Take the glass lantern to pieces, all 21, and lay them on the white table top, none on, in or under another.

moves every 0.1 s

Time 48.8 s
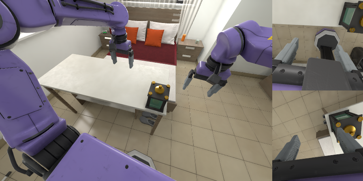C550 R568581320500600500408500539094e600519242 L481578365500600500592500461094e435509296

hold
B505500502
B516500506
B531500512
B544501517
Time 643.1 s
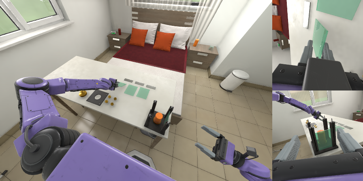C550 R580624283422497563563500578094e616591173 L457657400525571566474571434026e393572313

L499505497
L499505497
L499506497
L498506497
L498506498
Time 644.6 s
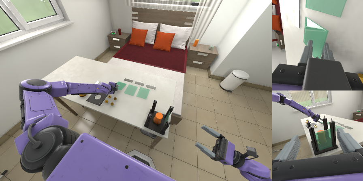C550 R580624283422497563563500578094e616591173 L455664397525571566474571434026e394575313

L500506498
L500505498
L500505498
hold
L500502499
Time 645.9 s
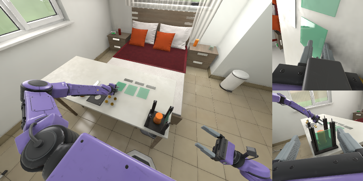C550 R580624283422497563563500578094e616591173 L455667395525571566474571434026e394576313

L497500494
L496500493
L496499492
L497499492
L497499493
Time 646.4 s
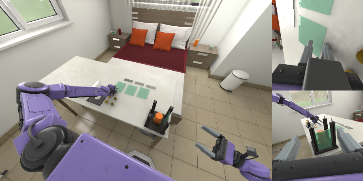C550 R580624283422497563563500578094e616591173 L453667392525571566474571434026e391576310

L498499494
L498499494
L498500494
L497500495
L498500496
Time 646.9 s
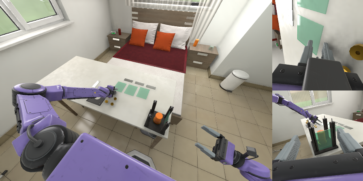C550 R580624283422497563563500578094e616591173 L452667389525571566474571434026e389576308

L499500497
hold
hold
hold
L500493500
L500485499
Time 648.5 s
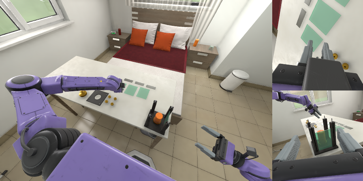C550 R580624283422497563563500578094e616591173 L473638374510582556507556417026e394568313

L540476473490481496500e533482527
L539477472489481496497e538481526
L539476472489482496500
L538475473489482496500
L539475472489481496500
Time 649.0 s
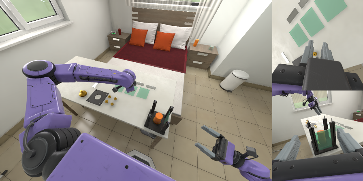C550 R580624283422496563563500578094e616591173 L490628362501590544534541415023e409559324

L540475471489481496500
L541480469490482496500e544477511
L542486467490482496500e544481509
L543492465490483496500e545485507
L543496464490483496500e546486504
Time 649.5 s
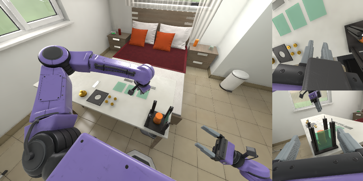C550 R580624283422496563563500578094e616591173 L509620348496596529560525424023e429548329

L546498462491484496500e547488502
L548498460491484496500e548490500
L548498460491484496500e548492498
L548498461490484496500e546495496
L547499462491484496500e543497494
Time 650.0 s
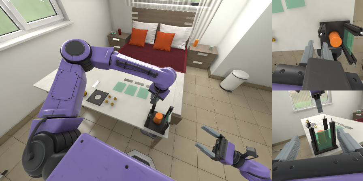C550 R580624283422496563563500578094e616591173 L530619331496599514579512439023e451543328

L546501462491485496500e541500493
L544507462491485496500e540504492
L541514463492487496500e537509493
L529528474494490497500e528516497
L516538486e519520501
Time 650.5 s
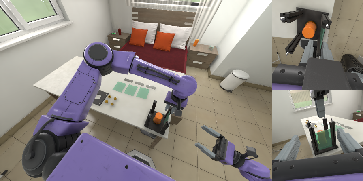C550 R580624283422496563563500578094e616591173 L549623315499600500590502457023e469546325

L506537495499498498500e509518503
L501528499e504514503
L499515500e502508502
Le500505502
L500501500
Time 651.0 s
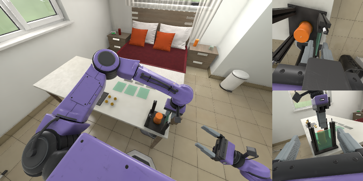C550 R580624283422497563563500578094e616591173 L550634313500600500591500459023e472551326

hold
hold
L500502500
L500505499500500500497
L501509498
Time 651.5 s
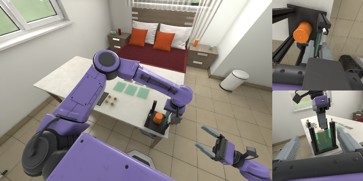C550 R580624283422497563563500578094e616591173 L550635313500600500591500459020e472552326

L501512498500500500497
L501514498
L500515498
L500515498
L501514499500500500497
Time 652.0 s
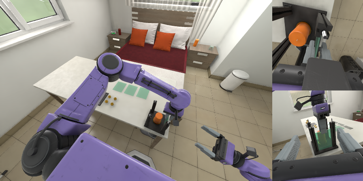C550 R580624283422497563563500578094e616591173 L551642312500600500591500459014e474554326

L501512500
L500508500
L500504500
hold
hold
hold
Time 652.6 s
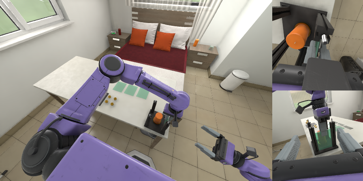C550 R580624283422497563563500578094e616591173 L551644312500600500591500459014e475556326

L500500500500500500495
hold
L499500500500500500496
L499500500500500500497
hold
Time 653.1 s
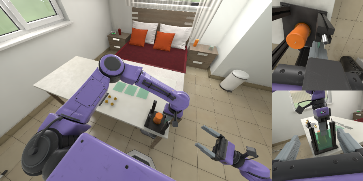C550 R580624283422496563563500578094e616591173 L551645312500600500591500459004e475556326

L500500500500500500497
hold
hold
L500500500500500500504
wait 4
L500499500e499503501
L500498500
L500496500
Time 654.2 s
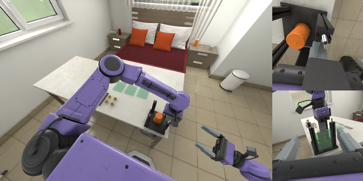C550 R580624283422497563563500578094e616591173 L551644312500600500591500459003e475556326

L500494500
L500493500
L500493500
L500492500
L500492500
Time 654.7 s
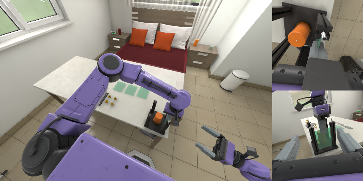C550 R580624283422496563563500578094e616591173 L551641312500600500591500459003e475555326

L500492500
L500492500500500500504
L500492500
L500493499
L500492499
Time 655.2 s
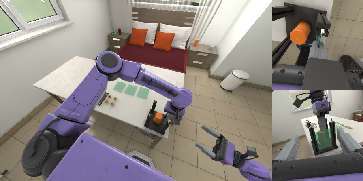C550 R580624283422496563563500578094e616591173 L551638312500600500591500459003e474552326

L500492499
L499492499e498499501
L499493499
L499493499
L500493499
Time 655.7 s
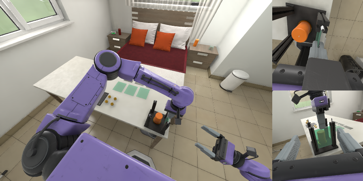C550 R580624283422496563563500578094e616591173 L551635312500600500591500459003e473551326

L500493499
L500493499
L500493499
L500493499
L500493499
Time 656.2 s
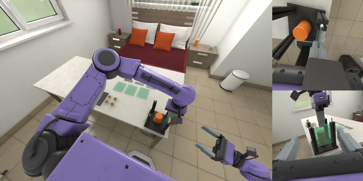C550 R580624283422497563563500578094e616591173 L551632312500600500591500458003e473550325

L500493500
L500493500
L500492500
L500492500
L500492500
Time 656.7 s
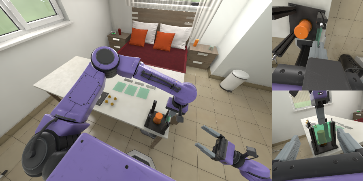C550 R580624283422496563563500578094e616591173 L551629312500600500591500459003e472548325

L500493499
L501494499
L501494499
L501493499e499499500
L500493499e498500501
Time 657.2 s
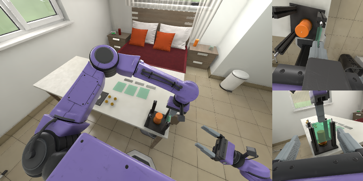C550 R580624283422497563563500578094e616591173 L551626312500600500591500459003e472546324

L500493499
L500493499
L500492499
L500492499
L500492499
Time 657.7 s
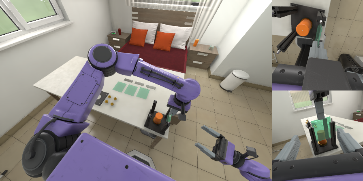C550 R580624283422497563563500578094e616591173 L551623312500600500591500459003e471545324

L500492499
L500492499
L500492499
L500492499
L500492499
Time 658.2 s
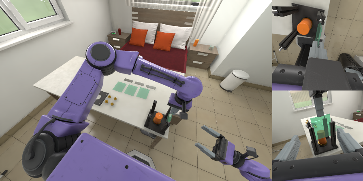C550 R580624283422497563563500578094e616591173 L551620312500600500591500459003e471543323

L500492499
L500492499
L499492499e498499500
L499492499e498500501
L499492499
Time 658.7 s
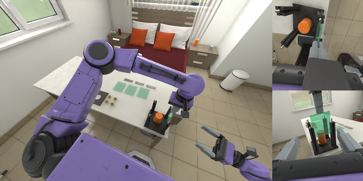C550 R580624283422497563563500578094e616591173 L551616312500600500591500459003e470542323

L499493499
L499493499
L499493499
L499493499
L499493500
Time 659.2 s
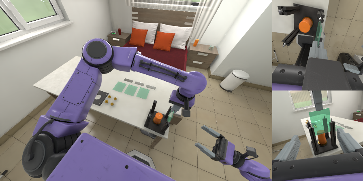C550 R580624283422496563563500578094e616591173 L551613312500600500591500459003e470541323

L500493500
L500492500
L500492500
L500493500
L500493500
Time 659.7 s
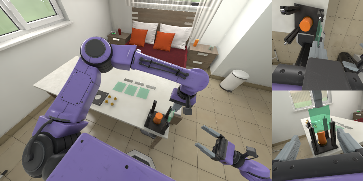C550 R580624283422496563563500578094e616591173 L551610312500600500591500459003e469539322

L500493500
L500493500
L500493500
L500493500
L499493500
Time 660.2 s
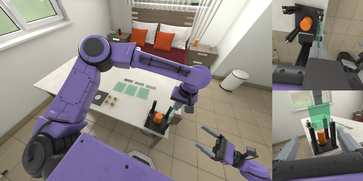C550 R580624283422496563563500578094e616591173 L551607312500600500591500459003e469538321

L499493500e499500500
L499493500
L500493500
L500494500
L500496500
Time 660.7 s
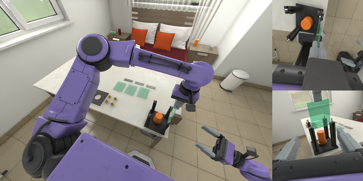C550 R580624283422497563563500578094e616591173 L551604312500600500591500459003e469537321

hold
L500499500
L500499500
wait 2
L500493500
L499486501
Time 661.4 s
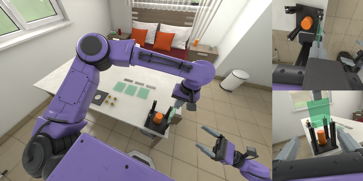C550 R580624283422496563563500578094e616591173 L551603312500600500591500459003e469537321

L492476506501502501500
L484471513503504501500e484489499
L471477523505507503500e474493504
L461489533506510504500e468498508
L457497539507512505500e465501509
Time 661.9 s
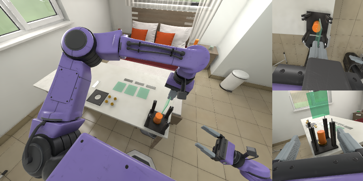C550 R580624283422496563563500578094e616591173 L541594321497600506586506450003e460533321

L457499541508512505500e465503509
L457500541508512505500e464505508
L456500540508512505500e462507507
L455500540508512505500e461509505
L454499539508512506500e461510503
